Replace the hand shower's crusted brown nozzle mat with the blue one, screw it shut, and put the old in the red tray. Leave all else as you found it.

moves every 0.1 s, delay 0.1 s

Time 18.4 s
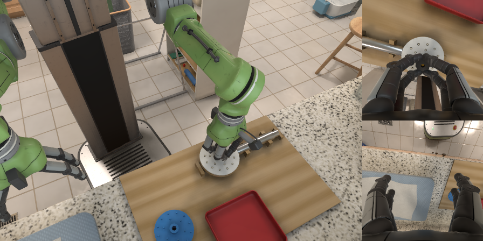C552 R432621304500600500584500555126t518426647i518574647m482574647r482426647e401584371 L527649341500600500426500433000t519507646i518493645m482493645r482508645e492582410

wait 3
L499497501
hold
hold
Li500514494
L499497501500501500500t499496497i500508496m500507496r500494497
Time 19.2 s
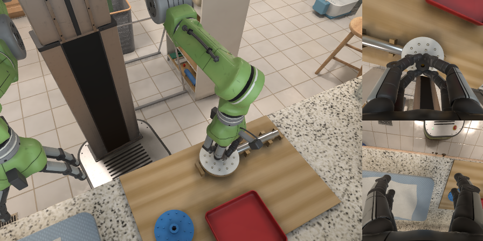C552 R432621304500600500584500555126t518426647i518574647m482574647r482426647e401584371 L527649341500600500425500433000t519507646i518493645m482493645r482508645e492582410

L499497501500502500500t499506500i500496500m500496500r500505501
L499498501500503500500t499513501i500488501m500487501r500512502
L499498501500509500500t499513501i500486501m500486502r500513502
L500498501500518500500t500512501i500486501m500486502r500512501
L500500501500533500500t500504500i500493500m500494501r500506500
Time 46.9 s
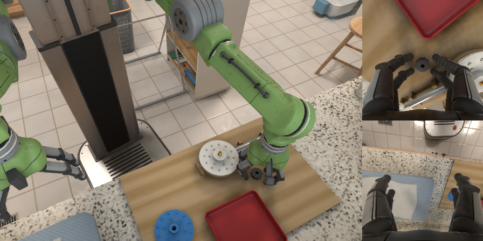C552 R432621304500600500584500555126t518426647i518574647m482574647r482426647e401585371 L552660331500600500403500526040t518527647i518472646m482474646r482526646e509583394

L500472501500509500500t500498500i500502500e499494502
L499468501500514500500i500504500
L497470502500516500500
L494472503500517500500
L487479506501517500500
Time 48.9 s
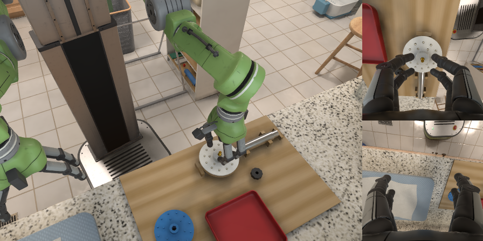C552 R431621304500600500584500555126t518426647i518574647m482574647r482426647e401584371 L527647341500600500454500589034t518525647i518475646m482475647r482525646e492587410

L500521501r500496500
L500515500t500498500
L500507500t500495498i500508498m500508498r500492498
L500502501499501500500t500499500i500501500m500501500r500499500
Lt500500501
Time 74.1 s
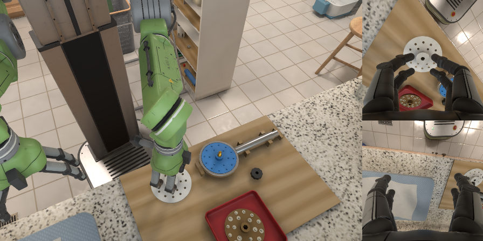C552 R431621304500600500584500555126t518426647i518574647m482574647r482426647e401584371 L494652325500600500536500593034t518525646i518475646m482475646r482525646e482584401

L500501502t500498500i500502500m500502500r500498500
L500511501t500496500i500504500m500505500r500496500
L500520501
L500521501t500496499i500506498m500506498r500494498
L500516501t500499500i500501500m500501500r500498500
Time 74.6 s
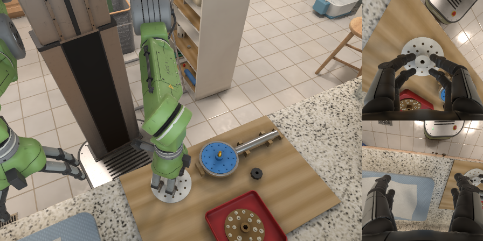C552 R431621304500600500584500555126t518426647i518574647m482574647r482426647e401584371 L494659325500600500536499593026t518521646i518479646m482479646r482521646e482587401

L500509501t500496499i500507498m500506498r500493498
Lt500501501i500499501m500499501r500501501
Lt500497499i500504499m500504499r500496499
Lt500494499i500508498m500508498r500492498
Li500508498r500492498
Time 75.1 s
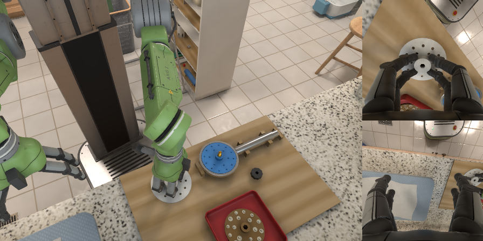C552 R431621304500600500584500555126t518426647i518574647m482574647r482426647e401584371 L494661325500600500536500593018t518517645i518484645m482483645r482516645e482588401

Lt500495499i500508498m500508498r500492498
L500499501t500498499i500505498m500506498r500494498
hold
Lt500497499i500506498
hold
hold
Lm500506498
Lr500493498
hold
hold
Lr500493497
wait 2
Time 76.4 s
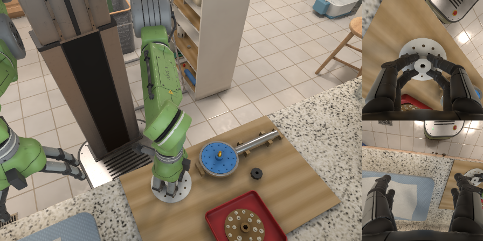C552 R431621304500600500584500555126t518426647i518574647m482574647r482426647e401584371 L494661325500600500536500593014t518515645i518486645m482485645r482515645e482588401

L500498501m500507498
L500492501
L500485501500498500500
L500476501500493500500m500506498
L500469502500488500500
L503467504500485500500
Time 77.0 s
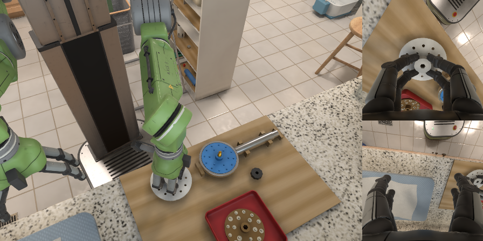C552 R431621304500600500584500555126t518426647i518574647m482574647r482426647e401584371 L494653325500600500530500595014t518515645i518486645m482485645r482515645e482584402

L509470506500483500500
L518478510501482501500
L526487513501483501500
L532494516500483500500
L535498518500483500500
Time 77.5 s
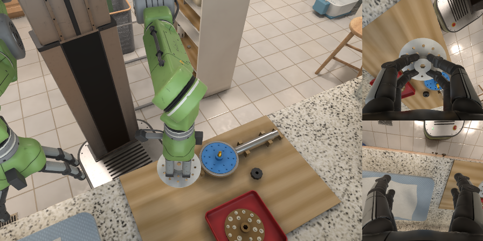C552 R431621304500600500584500555126t518426647i518574647m482574647r482426647e401584371 L503642329500600500499500600014t518515645i518486645m482485645r482515645e485579405

L536499519500483500500
L536500519500483499500
L535501519501483499500
L532501517501483500500
L523505512500486500500
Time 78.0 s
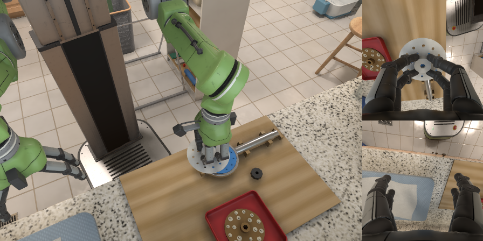C552 R431621304500600500584500555126t518426647i518574647m482574647r482426647e401584371 L522642339500600500468500595014t518515645i518486645m482485645r482515645e491579409

L513508507500489499500
L506506504500494499500
hold
hold
hold
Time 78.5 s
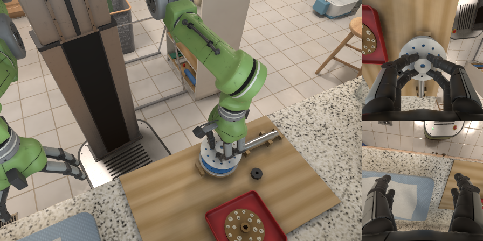C552 R432621304500600500584500555126t518426647i518574647m482574647r482426647e401584371 L527645341500600500456500590014t518515645i518486645m482485645r482515645e492579410

hold
L499500500
L499502500501500500500
L499506500
L499511501
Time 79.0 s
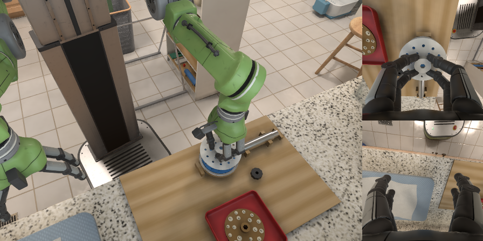C552 R432621304500600500584500555126t518426647i518574647m482574647r482426647e401584371 L527646341500600501456499590014t518515645i518486645m482485645r482515645e492580409

L499513501
L499512501
L500507501
hold
hold
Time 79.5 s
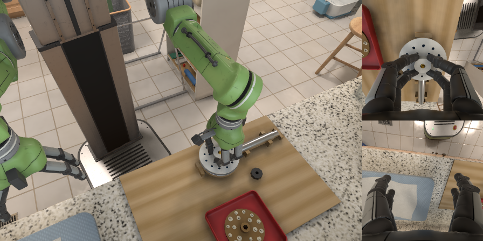C552 R432621304500600500584500555126t518426647i518574647m482574647r482426647e401584371 L527651341500600501456499590014t518515645i518486645m482485645r482515645e493582409

hold
L499505501
L499510501
L499508501
hold
Lr500493498
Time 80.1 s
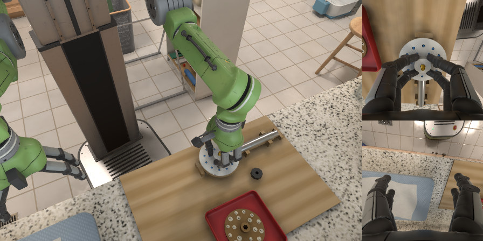C552 R432621304500600500584500555126t518426647i518574647m482574647r482426647e401584371 L527654341500600501456499590014t518515645i518486645m482485645r482515645e493583409

Lt500498499i500504498m500504498r500495498
L499500501t500499499i500502499m500502499r500498499
Lt500499500i500501500m500501500r500499500
Lt500501500i500499500m500500501r500501500
L499499501t500501500i500499500m500499500
Lt500502500i500498500m500498500r500502500
Lt500503500i500498500m500497500r500502500
Lt500506500i500494500m500493500r500506500
Lt500506501i500491501m500491501r500507501
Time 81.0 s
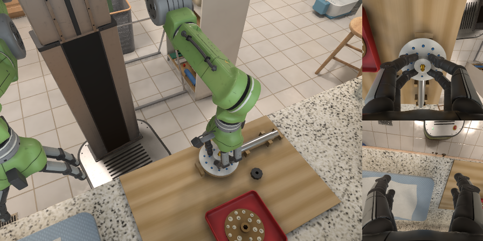C552 R432621304500600500584500555126t518426647i518574647m482574647r482426647e401584371 L527654341500600501456499590021t518519645i518482645m482482645r482519645e492583409

L500497501t500505501i500493501m500490501
L500488501500497500500t500503501i500495501m500492501
L501479500499493500500i500498501m500497501
L502474500499488500500m500501501
L506476499500483500500r500501500e504491496
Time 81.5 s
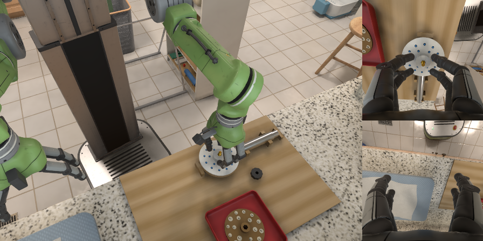C552 R432621304500600500584500555126t518426647i518574647m482574647r482426647e401584371 L527646340500600500447500585034t518524646i518475646m482473647r482524646e492580410

L513483496500481500500m500502500e509495490
L521490493500481500500e514496486
Re501499499 L527496490500481500500e517494483
L529499489500481500500
L529499490500481500500
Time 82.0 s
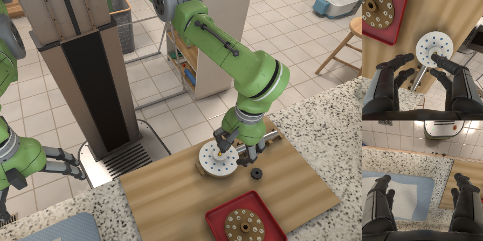C552 R432621304500600500583500555126t518426647i518574647m482574647r482426647e401584371 L538642336500600500421499561034t518525646i518475647m482475647r482525646e499576402

L528500490499480499500
L526502491499480499500
L521506492499481499500
L515513495500481499500
L510519497500482499500
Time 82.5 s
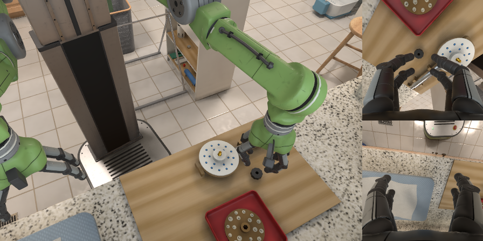C552 R432621304500600500584500555126t518426647i518574647m482574647r482426647e401584371 L551645331500600501404499529034t518525646i518475647m482475647r482525646e508573394

L504520499499485499500
L500518500499488499500
L499511501499493500500
hold
hold
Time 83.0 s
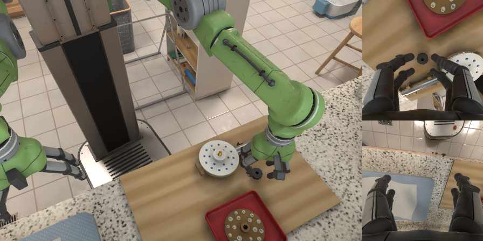C552 R432621304500600500584500555126t518426647i518574647m482574647r482426647e401584371 L552652330500600500401500512034t518525646i518475647m482475647r482525646e510575393

L499510502t500498500i500503500m500503500r500498500
L499520502t500499500
L500521502t500495499i500508498m500508498r500493498
L500515501500500499500t500497500i500503500m500503500r500497500
L499508501i500504499m500504499r500497499
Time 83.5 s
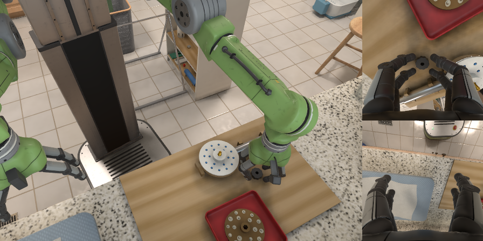C552 R432621304500600500584500555126t518426647i518574647m482574647r482426647e401584371 L552660331500600500401500512025t518521646i518480646m482480646r482520645e510578392

Lt500500501i500499501m500499501r500501501
Lt500499500i500502500m500502500r500498500
Lt500495498i500507498m500507498r500493498
L500499501t500498500i500502500m500502500r500499500
Lt500497501i500503501m500503501r500498501
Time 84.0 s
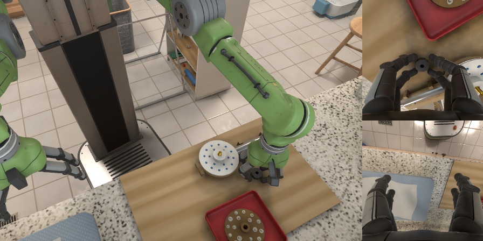C552 R431621304500600500584500555126t518426647i518574647m482574647r482426647e401584371 L552661331500600500401500512017t518517645i518485645m482484645r482517645e510578392

Li500501502m500502502r500499502e500503500
Lt500496501i500503501
Re501499499 Lt500495500i500505500m500505500r500496500e500506500
Lt500494500i500506500m500506500r500495500
Re501499499 Lt500494500i500506500m500506500r500495500e500506500
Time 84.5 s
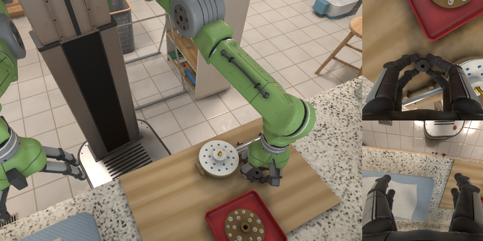C552 R432621304500600500584500555126t518426647i518574647m482574647r482426647e401584371 L552661331500600500401500512009t518512647i518488647m482488647r482515647e510580393

Lt500494500i500506500m500506500r500495500
Lt500494499i500507499m500507499r500500499e500505500
Lt500497499i500504498m500505498r500496499
Lt500492497i500511495m500512495r500489496
Lt500489494i500516492m500517492r500483493
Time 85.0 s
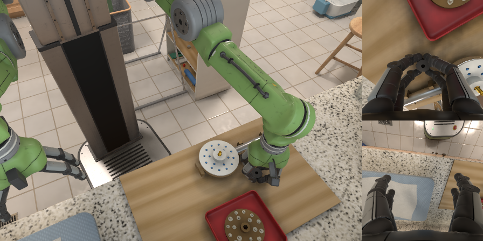C552 R432621304500600500584500555126t518426647i518574647m482574647r482426647e401584371 L552661331500600500401500512000t519508647i518492647m482492647r482512647e509582393

L499498501t499490496i500513494m500513494r500487495
L499492501t499492496
L499485501500499500500
L500479501500493500500t499496498i500507497m500509496r500490496
L499476501500487500500
